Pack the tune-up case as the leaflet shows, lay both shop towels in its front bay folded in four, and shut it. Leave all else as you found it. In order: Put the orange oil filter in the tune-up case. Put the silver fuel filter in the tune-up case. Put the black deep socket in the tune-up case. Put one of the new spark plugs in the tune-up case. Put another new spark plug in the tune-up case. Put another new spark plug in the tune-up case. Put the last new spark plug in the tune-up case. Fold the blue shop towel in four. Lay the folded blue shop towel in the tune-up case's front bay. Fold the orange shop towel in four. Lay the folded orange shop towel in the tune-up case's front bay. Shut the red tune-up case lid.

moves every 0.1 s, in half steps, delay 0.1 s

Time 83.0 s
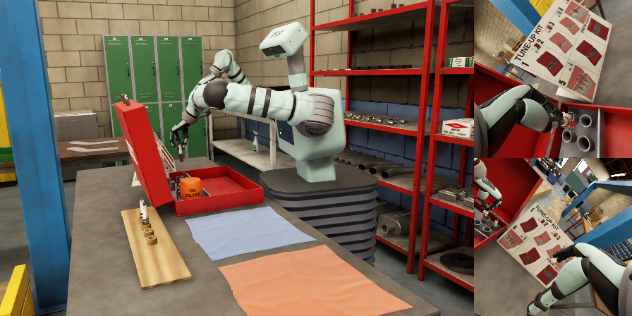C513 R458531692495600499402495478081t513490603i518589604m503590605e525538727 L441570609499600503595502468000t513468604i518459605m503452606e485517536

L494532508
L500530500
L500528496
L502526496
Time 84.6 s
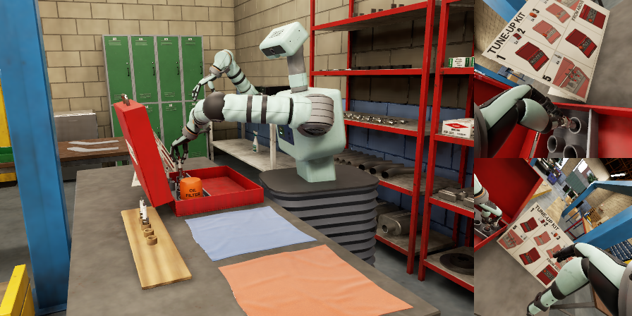C513 R458531692495600499402495478081t513490603i518589604m503590605e525538727 L440585613496600499595504468000t513468604i518459605m503452606e484526543

L503516497
L503514499
L503514499
L503516497
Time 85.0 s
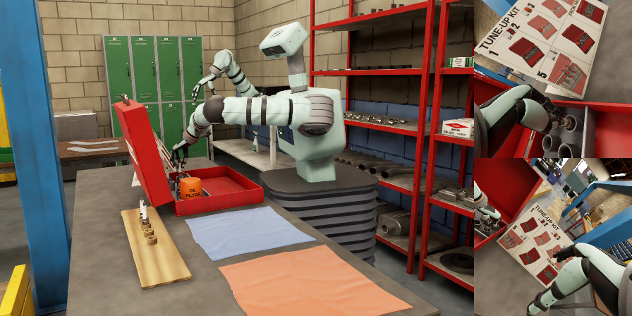C513 R458531691495600499402495478081t513490603i518589604m503590605e525538727 L440589613496600499595504468000t513468604i518459605m503452606e484529543

L503516497
L503512499
L503504499
hold
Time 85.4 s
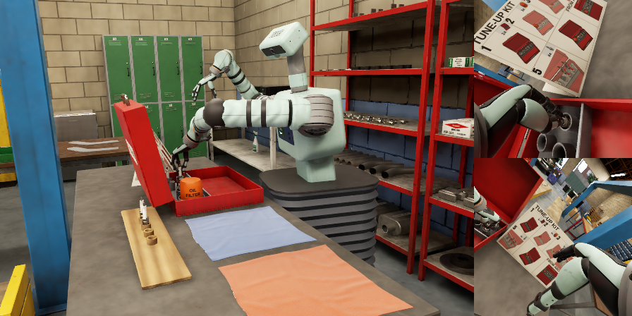C513 R458531692495600499402495478081t513490603i518589604m503590605e525538727 L440593613496600499595504468000t513468604i518459605m503452606e484532544

hold
L503498499t498492497m501507496
Lt499497499m500503499
Lt500501500i500499500m500499500
Lt500502500i500498500m500499500
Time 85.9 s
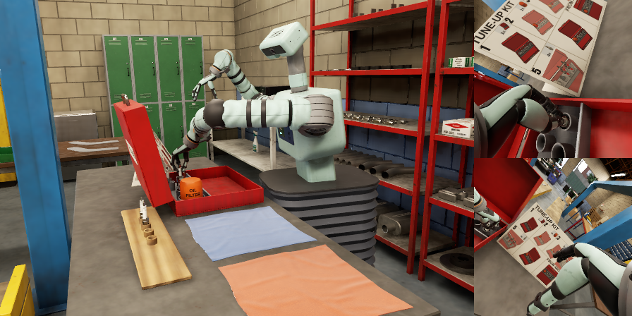C513 R458531692495600499402495478081t513490603i518589604m503590605e525538727 L440593613496600499595504468000t513468604i518459605m503451606e484532544

Lt500502500i500497500m500498500
Lt500502500i500497500m500498499
Lt500505500i500492500m500495499
Lt500511500i500486500m500490499
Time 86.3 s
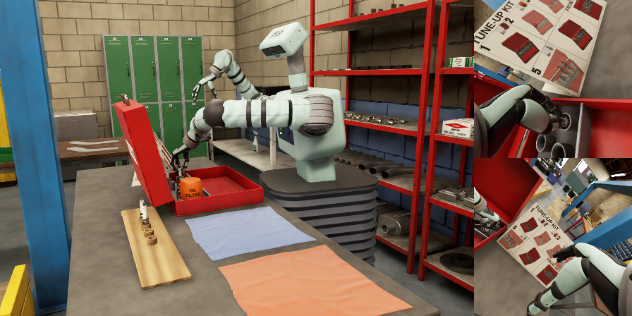C513 R458531692495600499402495478081t513490603i518589604m503590605e525538727 L440593613496600499595504468005t513471604i518457604m503449606e484532544

Lt500512500i500484501m501490500
Lt500508500i500487501
hold
hold
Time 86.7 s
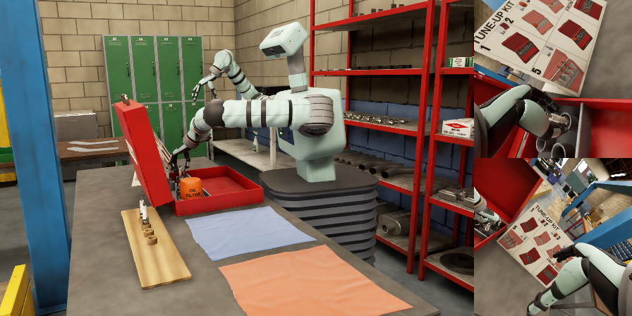C513 R458531692495600499402495478081t513490603i518589604m503590605e525538727 L440593613496600499595504468029t513482604i518441605m503439605e484532544

hold
hold
L503494497
L503488497
L503482499
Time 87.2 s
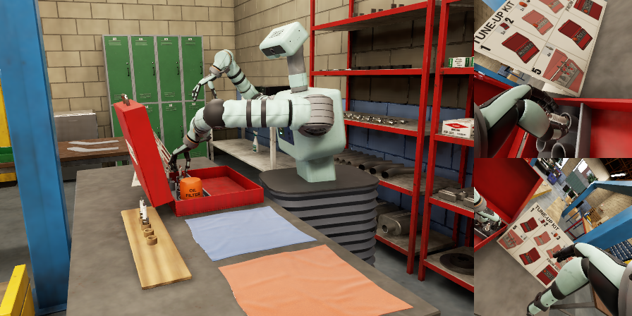C513 R458531692495600499402495478081t513490603i518589604m503590605e525538727 L440593613496600499595504468032t513483604i518439605m504438605e484532543

L503472499
L503464499
L501464498
L502464496
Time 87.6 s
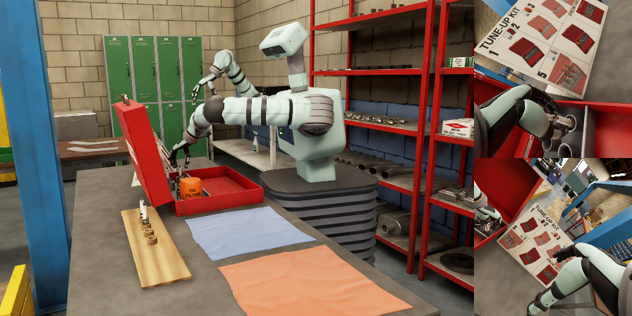C513 R458531692495600499402495478081t513490603i518589604m503590605e525538727 L440588613495600499595504468032t513483604i518438605m504438605e484529543

L503468497
L504478500
hold
hold
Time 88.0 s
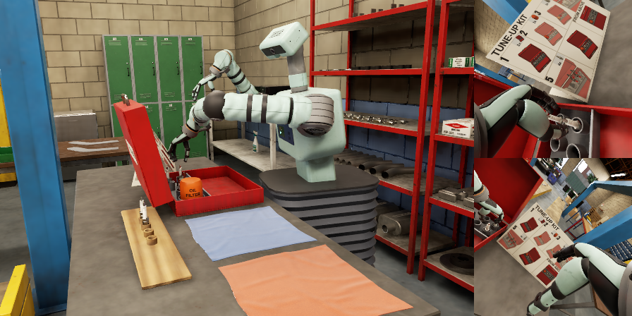C513 R458531692495600499402495478081t513490603i518589604m503590605e525538727 L440582613496600499595504468032t513483604i518438605m504438605e484525542

L503496499
hold
L503496497e503494503
L506490492503500499500
L511482483
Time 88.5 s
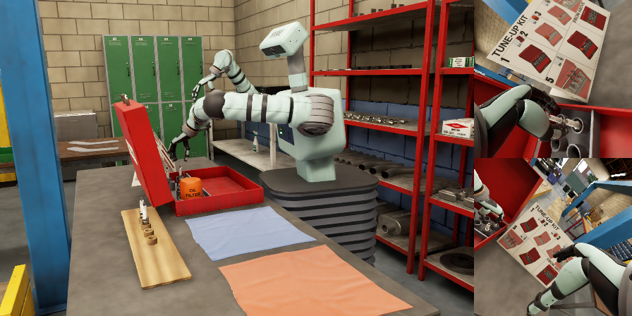C513 R458531692495600499402495478081t513490603i518589604m503590605e525538727 L440582613496600499595504468032t513483604i518438605m504438605e484524543

L517476470505500498500
L519468458506500496500
L524470447505500498500
L529474436503500499500
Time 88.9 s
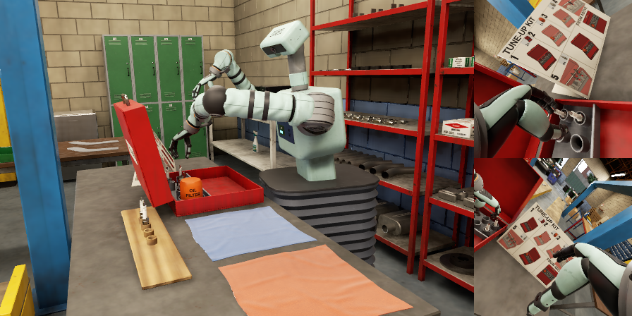C513 R458531692495600499402495478081t513490603i518589604m503590605e525537727 L443577607497600502595503468032t513483604i518438605m504438605e485521534

L532484422
L530490411
L529492404
L529494399
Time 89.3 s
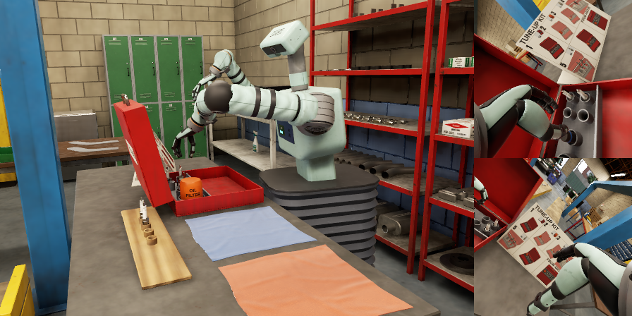C513 R458531692495600499402495478081t513490603i518589604m503590605e525538727 L449574591497600504595504468032t513483604i518438605m504438605e488517517

L527494399
L527494399
L527496399
L527498399
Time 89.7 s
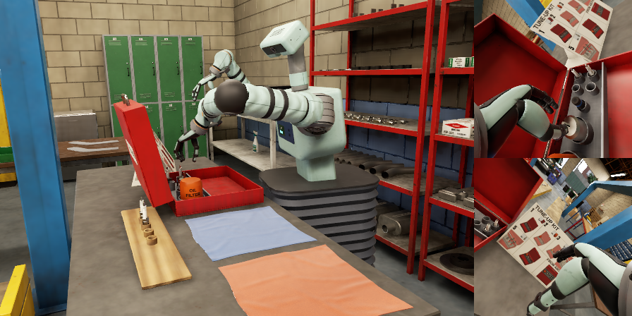C513 R458531691495600499402495478081t513490603i518589604m503590605e525538727 L454573569497600504595504468032t513483604i518438605m504438605e497517496

L525500398501500498500
L525500398
L523498397501500498500
L521498396501502498500
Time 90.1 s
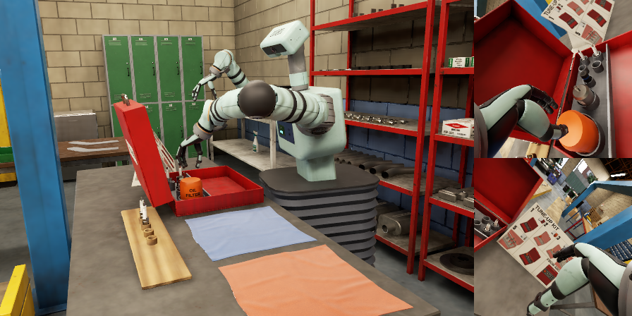C513 R458531691495600499402495478081t513490603i518589604m503590605e525538727 L459573547497600505595504468032t513483604i518438605m504438605e514517478

L513498395502502496500
L503498398503502497500
L484498407
L465500418503502499500
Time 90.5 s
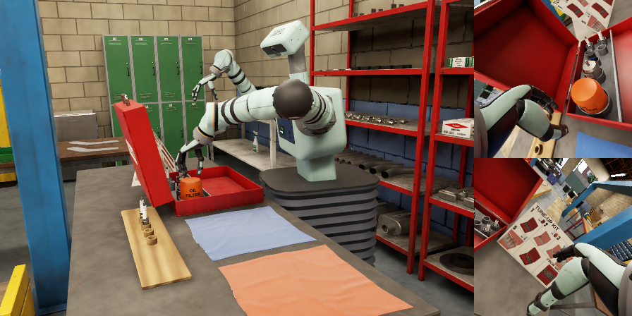C513 R458531691495600499402495478081t513490603i518589604m503590605e525538727 L462574524499600507594503466032t513483604i518438605m504438605e533517467

L448504431503502497500e496504500
L438506440503502499500e475508507
L434508451502500501500
L434510462
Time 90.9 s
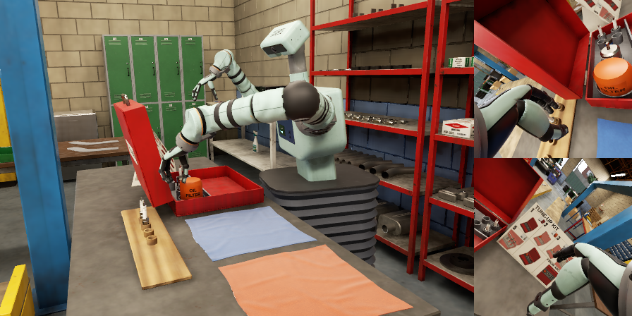C513 R458531691495600499402495478081t513490603i518589604m503590605e525538727 L450575508501600510594503465032t513483604i518438605m504438605e534518466

L438510477
L441514486
L447518493
L456524497
